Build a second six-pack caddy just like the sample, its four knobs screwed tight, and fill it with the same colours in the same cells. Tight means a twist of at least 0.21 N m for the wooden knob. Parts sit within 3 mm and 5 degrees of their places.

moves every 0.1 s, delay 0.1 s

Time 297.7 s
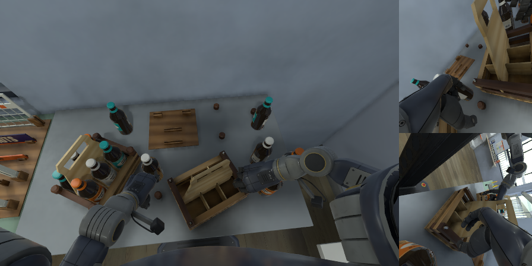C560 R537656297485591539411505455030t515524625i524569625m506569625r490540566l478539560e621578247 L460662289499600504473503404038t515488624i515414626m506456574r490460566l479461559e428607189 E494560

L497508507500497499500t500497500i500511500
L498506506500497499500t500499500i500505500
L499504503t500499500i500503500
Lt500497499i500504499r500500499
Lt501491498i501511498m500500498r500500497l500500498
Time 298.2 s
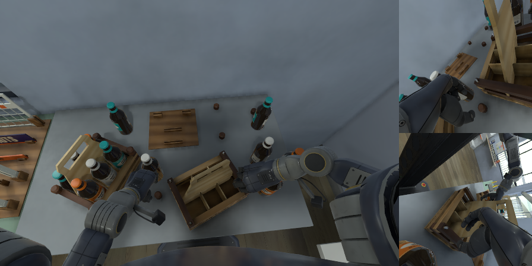C560 R537656297485591539411505455030t515524625i524569625m506569625r490540566l478539560e621578247 L459666292501600503477503403025t515481624i515426626m506456574r490460566l479461559e430609191 E494560

Lt500497500i500504500m500501500r499500500l500500501
Lt500501501i500497501m500500501r500500501l500500501
L500502500i499494501
L500505500
L500506500t500501500
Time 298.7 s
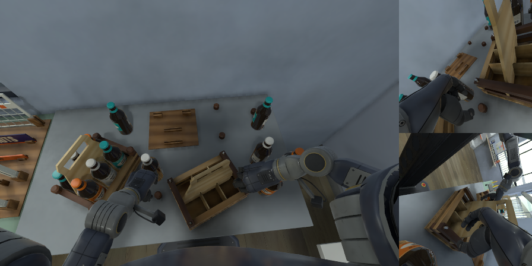C560 R537656297485591539411505455030t515524625i524569625m506569625r490540566l478539560e621578247 L460666292501600503477504403022t515479624i515428626m506456574r490460566l479461560e430609191 E494560

L500505499
L500505499
L499506500
L499506500
L500505500
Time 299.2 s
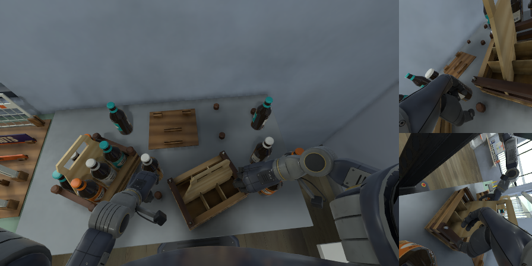C560 R537656297485591539411505455030t515524625i524569625m506569625r490540566l478539560e621578247 L460670292501600503477503403023t515479624i515427625m506456574r490459566l479461560e430610192 E494560

L500505499
L499505499
L499505499
L500505500
L500506499
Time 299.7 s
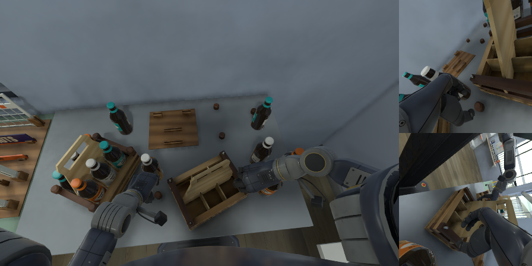C560 R537656297485591539411505455030t515524625i524569625m506569625r490540566l478539560e621578247 L460672292501600503477503403023t515479624i515427625m506456574r490459566l479461560e430610192 E494560

L500506499
L500506499
L499505499
L499505499
L500505500
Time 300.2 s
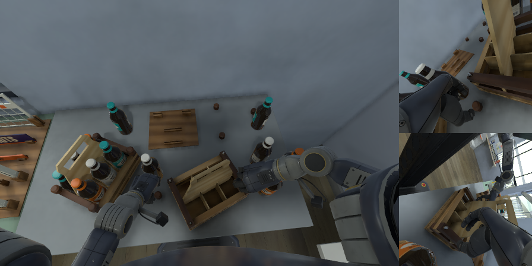C560 R537656297485591539411505455030t515524625i524569625m506569625r490540566l478539560e621578247 L460676292501600503477503403023t515479624i515427625m506456574r490459566l479461560e430610192 E494560

L500505500
L499505500
L499506499
L500505499
L500505500
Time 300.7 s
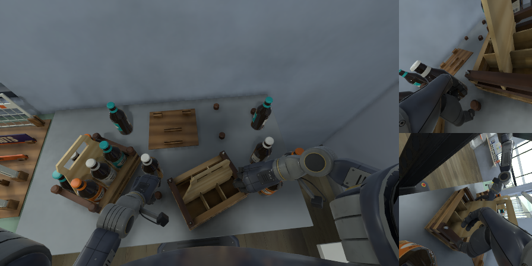C560 R537656297485591539411505455030t515524625i524569625m506569625r490540566l478539560e621578247 L460679292501600503477503403023t515479624i515427625m506456574r490459566l479461560e431611193 E494560

L500505500
L500506499
L500506499
L499506499
L499506500
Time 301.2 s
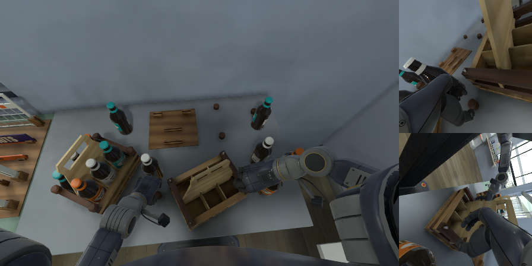C560 R537656297485591539411505455030t515524625i524569625m506569625r490540566l478539560e621578247 L460682292501600503477503403023t515479624i515427625m506456574r490459566l479461560e431612193 E494560

L499505500
L499505499
L500506499
L500506499
L500505499
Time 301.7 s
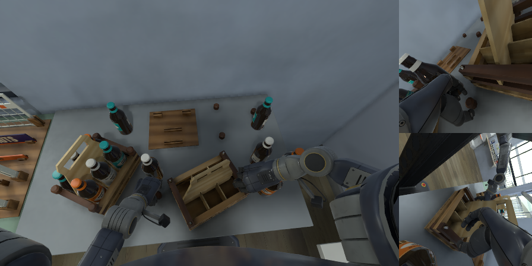C560 R537656297485591539411505455030t515524625i524569625m506569625r490540566l478539560e621578247 L460685292501600503477503403023t515479624i515427625m506456574r490459566l479461560e431612194 E494560

L500505499
L500505500
L500504500
hold
hold
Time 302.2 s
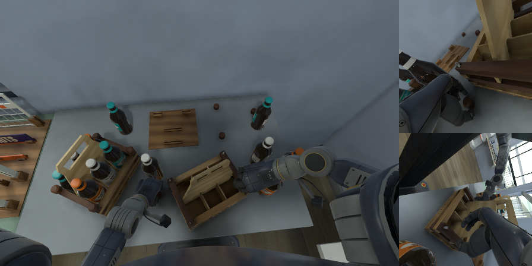C560 R537656297485591539411505455030t515524625i524569625m506569625r490540566l478539560e621578247 L460688292501600503477503403023t515479624i515427625m506456574r490459566l479461560e431613195 E494560

Lt500498500i500502500
Lt500495500i500505500
Lt500495500i500505500
Lt500495500i500505500
Lt500496500i500505500
Lt500496500i500505500
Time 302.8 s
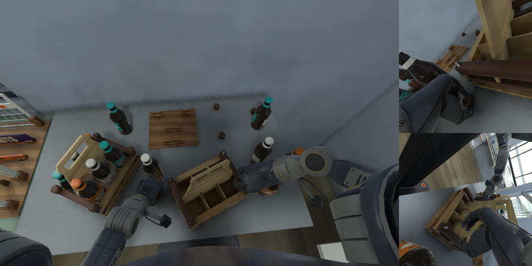C560 R537656297485591539411505455030t515524625i524569625m506569625r490540566l478539560e621578247 L460688292501600503477503403015t515474624i515432626m506456574r490459566l479461560e431613195 E494560

Lt500499500i500502500
Lt500495498i500506498m500500499r500500499l500500499
Lt500491497i501510497m500500497r500500497l500500497
Lt501488497i502511497l501500497
Lm500500497r500500497
Lm500500497r500500497l501499498
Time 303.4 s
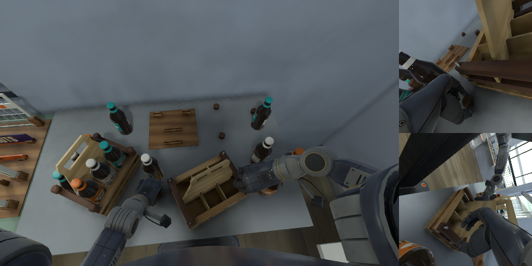C560 R537656297485591539411505455030t515524625i524569625m506569625r490540566l478539560e621578247 L460688292501600503477503403012t515472624i515435625m506456572r490459564l479461557e431613195 E494560

Li501511497m500500497l500500498
Lm500500497r500500497l500500498
Lm500500497r500500497l500500498
hold
L499494499m500500497r500499497l500499498
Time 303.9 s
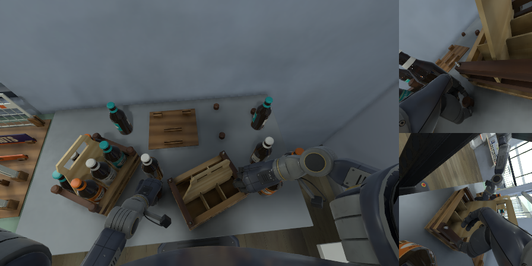C560 R537656297485591539411505455030t515524625i524569625m506569625r490540566l478539560e621578247 L460688292501600503477503403012t515472624i516435625m506456567r491460560l479461554e431613195 E494560

L500486499
L500482500m500500497r499499498l500499498
L500482499
L500482499
L500481500m500499499r500498499l500499499
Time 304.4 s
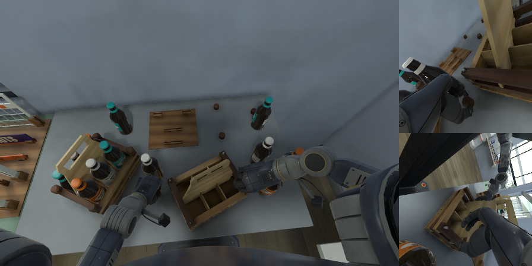C560 R537656297485591539411505455030t515524625i524569625m506569625r490540566l478539560e621578247 L460681292501600503477504403012t515472624i516435625m506456563r490459557l479459551e431611193 E494560

L500480500
L499478499
L499477498
L499477499
L500477499
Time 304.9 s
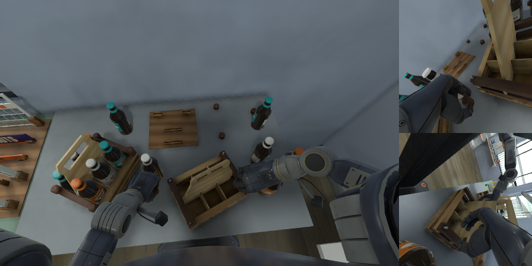C560 R537656297485591539411505455030t515524625i524569625m506569625r490540566l478539560e621578247 L460668292501600503477504403012t515472624i516435625m506455562r490457556l478458550e431609191 E494560

L502478497
L506482492500502500500
L511488486500506500500
L515494481500508500500
L518498478500509500500e488486491
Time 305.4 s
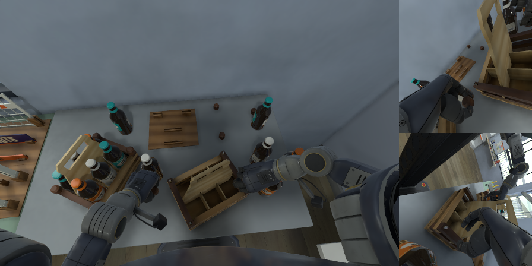C560 R537656297485591539411505455030t515524625i524569625m506569625r490540566l478539560e621578247 L463659289501600504473504404012t515472624i516435625m506455562r490457556l478458550e429606188 E494560

L519498478500509500500e489486492
L518498478500508500500e492487492
L517498479500508500500
L517498479500508500500
L516499480500508500500
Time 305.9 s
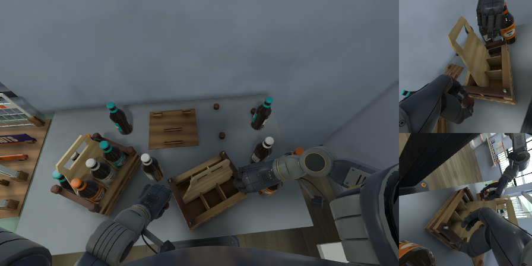C560 R537656297485591539411505455030t515524625i524569625m506569625r490540566l478539560e621578247 L473658277501600503458503409012t515472624i516435625m506455562r490457556l478458550e425599184 E494560

L515500480500507499500
L515499481500507499500
L514499482499507500500
L513499485500506500500
L513500488500506500500
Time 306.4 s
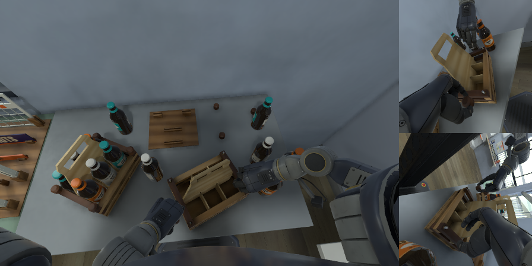C560 R537656297485591539411505455030t515524625i524569625m506569625r490540566l478539560e621578247 L482657267501600503446503416012t515472624i516435625m506455562r490457556l478458550e423593181 E494560

L514502494t503489497
L513503499500502499500
L513504503
L514506506
L510504506t500490498
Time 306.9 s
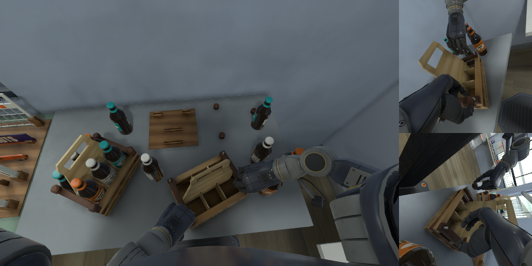C560 R537656297485591539411505455030t515524625i524569625m506569625r490540566l478539560e621578247 L490659264502600503441504420012t517472624i516435625m506455562r490457556l478458550e427598182 E494560

L504501502
L500500500500500500500
hold
hold
hold
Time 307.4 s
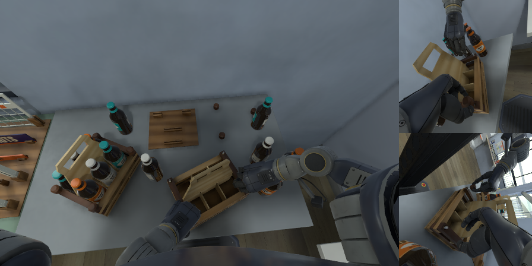C560 R537656297485591539411505455030t515524625i524569625m506569625r490540566l478539560e621578247 L492660266502600503441504420012t516472624i516435625m506455562r490457556l478458550e428599183 E494560

hold
L499501499
L499502499
L498502499
L499502499
L499502499
hold
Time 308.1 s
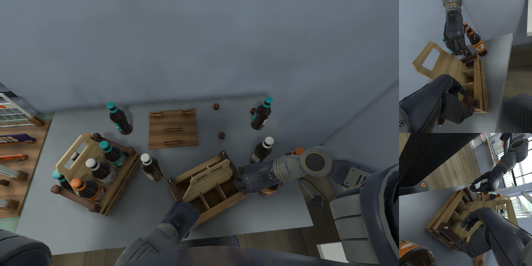C560 R537656297485591539411505455030t515524625i524569625m506569625r490540566l478539560e621578247 L492660265502600503441504420012t516472624i516435625m506455562r490457556l478458550e427599183 E494560

L499501500
L499502500
L499502500
L500501500
L500502500
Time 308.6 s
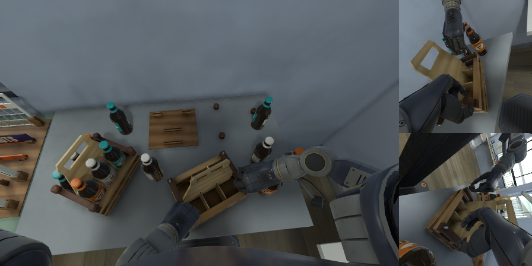C560 R537656297485591539411505455030t515524625i524569625m506569625r490540566l478539560e621578247 L491661265502600503441504420012t516472624i516435625m506455562r490457556l478458550e427599183 E494560

hold
L500502500
hold
L499502499
Lt499489497
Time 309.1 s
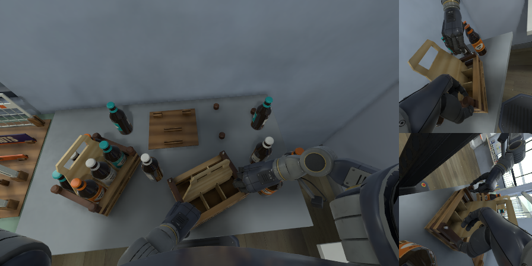C560 R537656297485591539411505455030t515524625i524569625m506569625r490540566l478539560e621578247 L492662266502600503441504420012t516472624i516435625m506455562r490457556l478458550e428599183 E494560

L499502499
L499502500
L499502500
L499502499
hold
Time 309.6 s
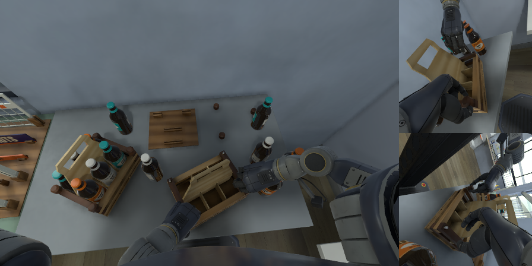C560 R537656297485591539411505455030t515524625i524569625m506569625r490540566l478539560e621578247 L492664265502600503441504420012t514472624i516435625m506455562r490457556l478458550e427600183 E494560

L498502500t502490498
hold
L499501500
Lt501492498i500508498
L500501499t501494499i500506499m500500501l500500501
Lr500500501
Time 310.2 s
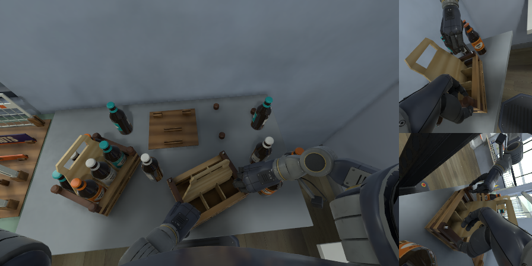C560 R537656297485591539411505455030t515524625i524569625m506569625r490540566l478539560e621578247 L492664266502600503441504420012t515472624i515435625m506455563r490457556l478458551e427600183 E494560

L499500500t501495499i501505499m500501502r500501502l501501502
Lt501494498i501506498
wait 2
Lt501494499
hold
Lt501488497i502511497
Lt501496499i501504499m500500501r500500501l500500501
Lt500505500i500495500m500500502r500501502l500500502
Lm500500503r500501503
Li499496500m500500503l501501502
Lt501502500m500500503r500500502l501501502
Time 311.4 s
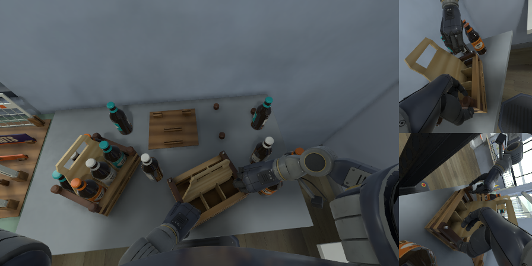C560 R537656297485591539411505455030t515524625i524569625m506569625r490540566l478539560e621578247 L492664266502600503441504420018t515476624i515431625m506456567r490459560l479459554e427600183 E494560

Lt502501500r500500502
Lt502499500i500502500m500500502
Lt501494499i500506499l500500501
Lt500488498i501512498r500500501
Lt500485497i502514497m500500501l500500501
Lt497488498i502512498
Lt496489498r500500501
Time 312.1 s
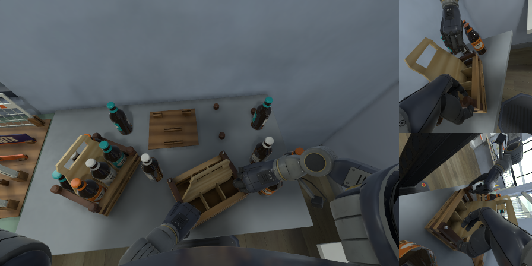C560 R537656297485591539411505455030t515524625i524569625m506569625r490540566l478539560e621578247 L492664266502600503441504420011t517472624i515435625m506457570r490459563l479460557e428600183 E494560

Lt495488497i503512497
Lt496487497i505512496m500500501
Lt495486497i505513496l500500501
Lt496485497i505513496
Lt497484498i503513497
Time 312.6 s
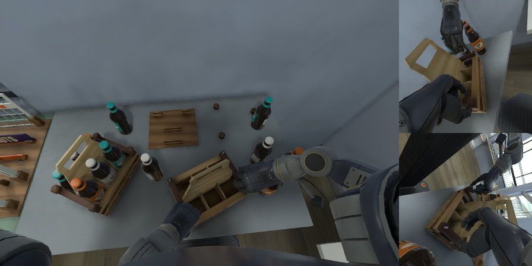C560 R537656297485591539411505455030t515524625i524569625m506569625r490540566l478539560e621578247 L492664266502600503441504420010t510471624i521436625m506457571r490459564l479460557e427600183 E494560

Lt499484498i502513497
Li500513497
Lt496498499i504501500
Lt495501499i505497500
Lt496502500i503496500
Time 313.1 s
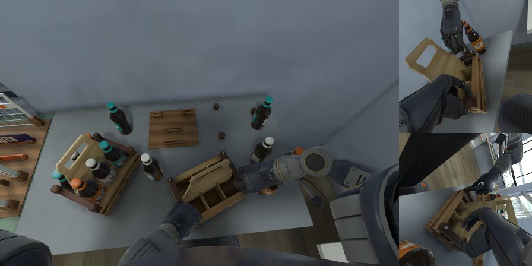C560 R537656297485591539411505455030t515524625i524569625m506569625r490540566l478539560e621578247 L492664266502600503441504420003t500467624i530442625m506457571r490459564l479460558e428600183 E494560

Lt501505500i498493500
Lt510508500i491492500
Lt516508500i485492500
Lt516505500i486495500
Lt510499500i492502500
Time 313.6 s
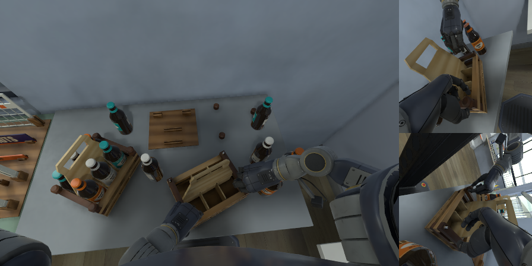C560 R537656297485591539411505455030t515524625i524569625m506569625r490540566l478539560e621578247 L492664266502600503441504420017t510475624i520431625m506457571r490459564l479460558e427600183 E494560

Lt504491499i498509499
Lt501486498i501514498
Lt498488497i502513497
Lt497489497
Lt496489497i503511497
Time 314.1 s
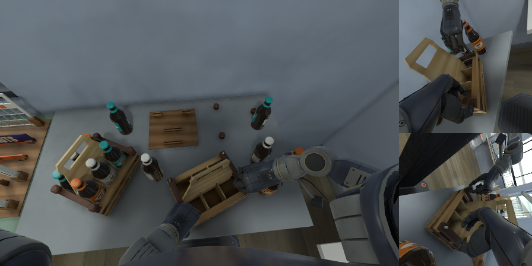C560 R537656297485591539411505455030t515524625i524569625m506569625r490540566l478539560e621578247 L492664266502600503441504420011t516472624i515435625m507457571r490459564l479460558e427600183 E494560

Lt496488497i504512496
Lt495487497i505512496
Lt496486497i505513496
Lt496485498i504513497
Lt498484498i502513497
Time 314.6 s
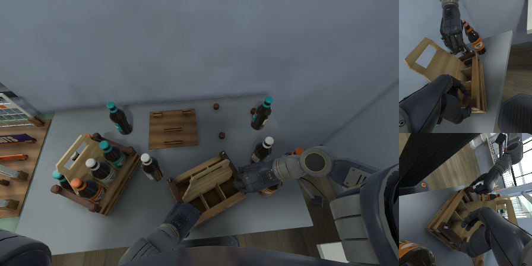C560 R537656297485591539411505455030t515524625i524569625m506569625r490540566l478539560e621578247 L492664265502600503441504420009t509471624i522437625m507457571r490459564l479460558e428600183 E494560

Lt500484498i500513497
Lt495496500i503502500
Lt495499500i504499500
Lt495501499i505497500
Lt499503499i501495500
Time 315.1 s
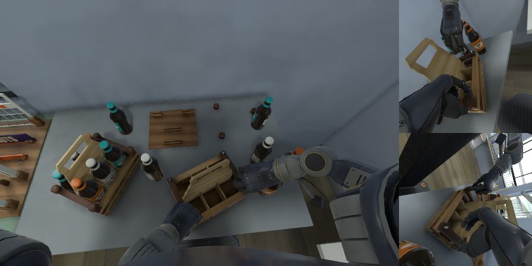C560 R537656297485591539411505455030t515524625i524569625m506569625r490540566l478539560e621578247 L492664266502600503441504420004t498468624i530441625m507457571r490459564l479460558e428600183 E494560

Lt507507500i494492500
Lt514509500i486492500
Lt517507500i485494500
Lt512501500i490499500
Lt506494499i496506499
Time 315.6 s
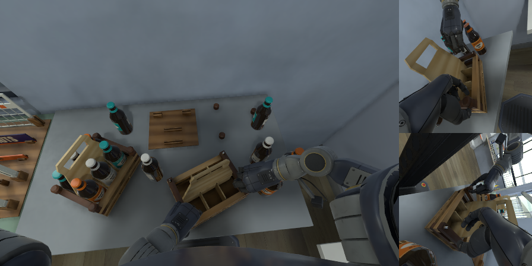C560 R537656297485591539411505455030t515524625i524569625m506569625r490540566l478539560e621578247 L492664266502600503441504420018t513476624i517430625m507457571r490459564l479460558e428600183 E494560

Lt502488498i500513498
Lt501486497i502514497
Lt498488497
Lt497489497
Lt496488497i503512497
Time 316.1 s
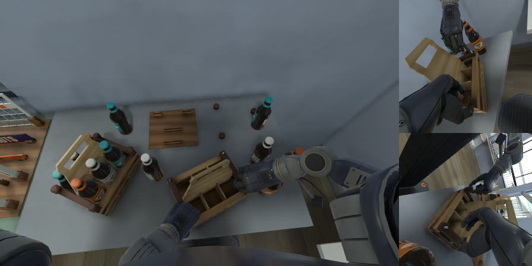C560 R537656297485591539411505455030t515524625i524569625m506569625r490540566l478539560e621578247 L492664266502600503441504420011t516472624i516435625m507457571r490459564l479460558e428600183 E494560

Lt495487497i504512496
Lt495486497i505513496
Lt496485498i505513497
Lt497484498i504514497
Lt499484498i502514497
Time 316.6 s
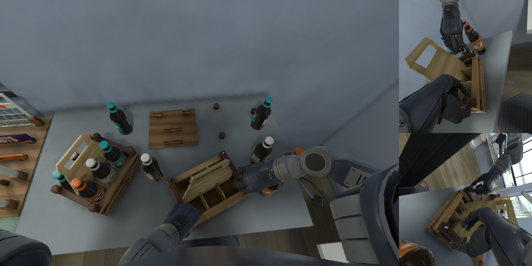C560 R537656297485591539411505455030t515524625i524569625m506569625r490540566l478539560e621578247 L492664266502600503441504420008t506470624i524438625m507457571r490459564l479460558e428600183 E494560

Lt501484497
Lt496498500i504500500
Lt495501500i505497500
Lt497503500i504495500
Lt503506500i497493500
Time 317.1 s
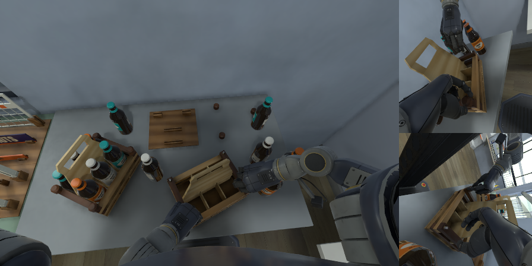C560 R537656297485591539411505455030t515524625i524569625m506569625r490540566l478539560e621578247 L492664266502600503441504420004t498468624i531440625m507457571r490459564l479460558e428600183 E494560

Lt511508500i489491500
Lt516508500i484493500
Lt514504499i487497500
Lt509497499i494503499
Lt503490498i499510498
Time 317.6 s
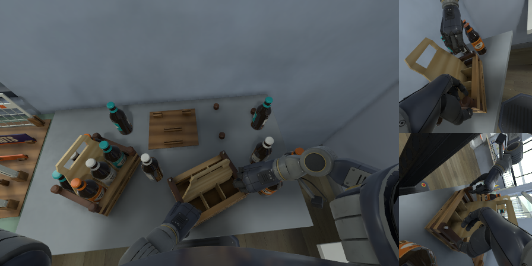C560 R537656297485591539411505455030t515524625i524569625m506569625r490540566l478539560e621578247 L492664266502600503441504420018t513476624i517430625m507457571r490459564l479460558e428600183 E494560

Lt501486498i501514498
Lt498489498i502513498
Lt497490498i502512497
Lt496489497i503512496
Lt495488497i504512496
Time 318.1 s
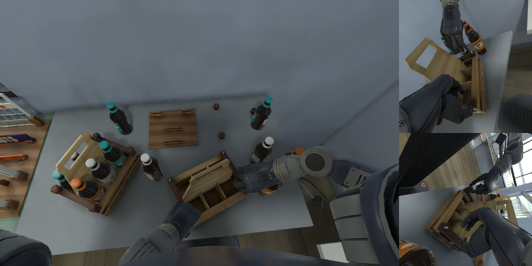C560 R537656297485591539411505455030t515524625i524569625m506569625r490540566l478539560e621578247 L492664266502600503441504420011t515471624i515435625m507457571r490459564l479460558e427600183 E494560

Lt495487497i505513496
Lt496486498i505513497
Lt497485498i504514497
Lt498484498i502514497
hold
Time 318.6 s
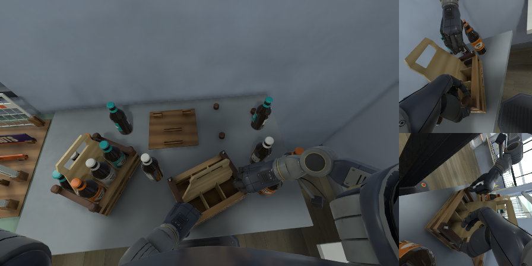C560 R537656297485591539411505455030t515524625i524569625m506569625r490540566l478539560e621578247 L492664265502600503441504420006t506469624i525439625m507457571r490459564l479460558e428600183 E494560

Lt496497500i504501500
Lt495501500i506497500
Lt495502500i505496500
Lt500504499i500494500
Lt508507499i492492500
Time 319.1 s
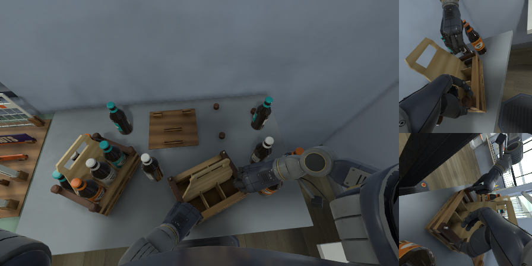C560 R537656297485591539411505455030t515524625i524569625m506569625r490540566l478539560e621578247 L492664266502600503441504420005t498468624i532439625m507457571r490459564l479460558e428600183 E494560

Lt515508500i485492500
Lt516506500i485495500
Lt511500500i491501500
Lt505493499i498508499
Lt501487498i501513498
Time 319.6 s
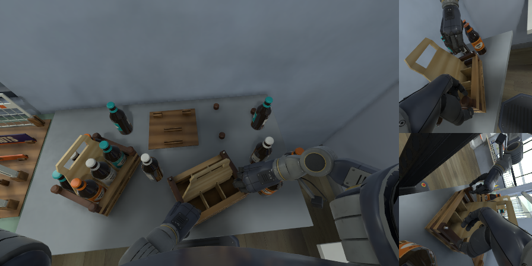C560 R537656297485591539411505455030t515524625i524569625m506569625r490540566l478539560e621578247 L492664266502600503441504420016t516475624i515431625m507457571r490459564l479460558e428600183 E494560

Lt498488497i502514497
hold
Lt497491498i503512497
Lt496490497i504512496
Lt495489497i504513496
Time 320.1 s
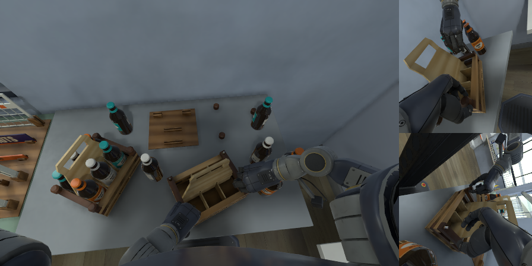C560 R537656297485591539411505455030t515524625i524569625m506569625r490540566l478539560e621578247 L492664266502600503441504420009t514470624i517435625m507457571r490459564l479460558e427600183 E494560

Lt495488498i504513497
Lt496487498i504512497
Lt498487498i504511497
Lt499490499i503505499
Lt493505501i506493503
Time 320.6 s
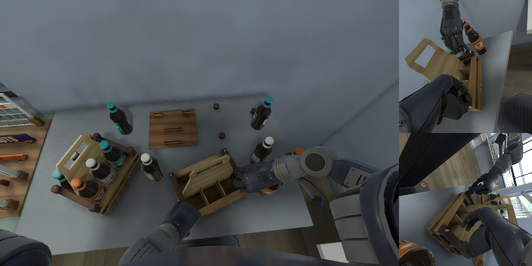C560 R537656297485591539411505455030t515524625i524569625m506569625r490540566l478539560e621578247 L492664266502600503441504420000t507459623i524450622m507457571r490459564l479460558e428600183 E494560

Lt491507501i507490503
Lt490509501i507490503
Lt496507501i503493501
L499501499t505508500i496492500
Lt513508500i488492500
